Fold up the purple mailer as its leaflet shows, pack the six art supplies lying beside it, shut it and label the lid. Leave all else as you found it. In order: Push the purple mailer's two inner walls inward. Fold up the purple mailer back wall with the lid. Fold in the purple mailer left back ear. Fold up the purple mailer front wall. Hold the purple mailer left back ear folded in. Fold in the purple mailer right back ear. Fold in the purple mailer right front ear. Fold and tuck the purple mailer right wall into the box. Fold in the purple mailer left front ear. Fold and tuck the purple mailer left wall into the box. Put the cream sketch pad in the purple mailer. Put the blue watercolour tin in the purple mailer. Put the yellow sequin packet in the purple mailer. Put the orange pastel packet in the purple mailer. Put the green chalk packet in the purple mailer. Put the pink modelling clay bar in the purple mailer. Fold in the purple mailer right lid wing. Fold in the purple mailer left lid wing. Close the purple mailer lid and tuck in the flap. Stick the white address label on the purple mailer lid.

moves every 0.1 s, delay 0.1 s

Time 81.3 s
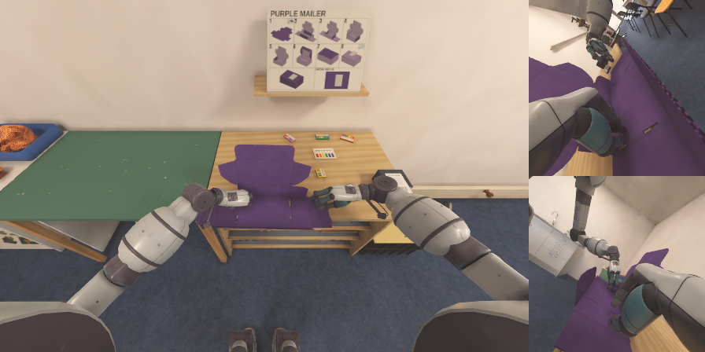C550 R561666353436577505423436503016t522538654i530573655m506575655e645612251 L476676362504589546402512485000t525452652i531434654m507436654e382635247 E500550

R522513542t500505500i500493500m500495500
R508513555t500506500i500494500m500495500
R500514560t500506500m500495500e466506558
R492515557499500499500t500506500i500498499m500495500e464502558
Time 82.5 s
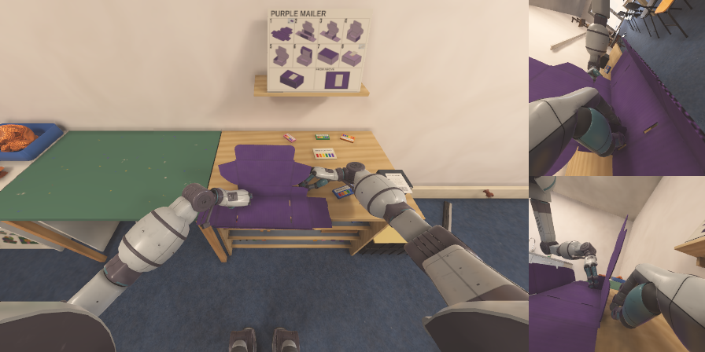C550 R547675380429568479429433523000t521553652i530564654m506561653e615620288 L476676362504589546402512485000t525452652i531434654m507436654e382635246 E500550

R505502462504501500500
R495502463509500500500e524505459
R486502466514500500500e519506461
R478501471517500501500e512507465
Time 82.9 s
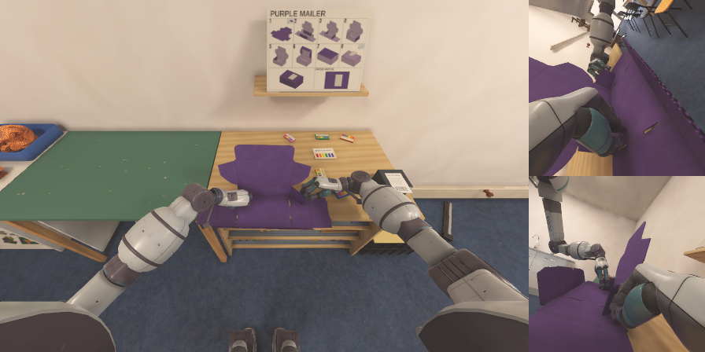C550 R547675366430570485429432518000t521553652i530564654m506561653e625622273 L476676362504589546402512485000t525452652i531434654m507436654e381635247 E500550

R472502476518500501500
R467501485514500501500
R462502495507499500500
R461502507
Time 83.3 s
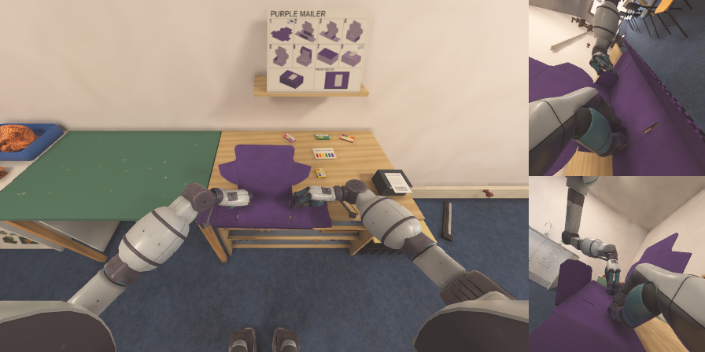C550 R536675358430571501429430503000t521553652i530564654m506560653e628626261 L476676363504589546402512485000t525452652i531434654m507436654e382635247 E500550

R462501518e480508519
Re488504513
R502501499
R524501488500501500500
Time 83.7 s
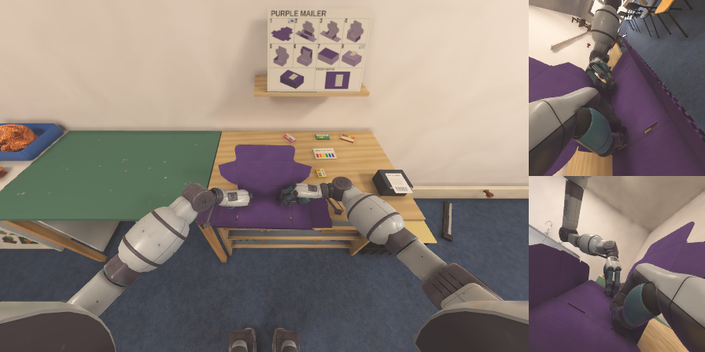C550 R525675362430571500429430502000t521553652i530564654m507560653e621629266 L476676362504589546402512485000t525452652i531434654m507436654e382635246 E500550

R534501488
R528501495e514492491
R515501500
hold
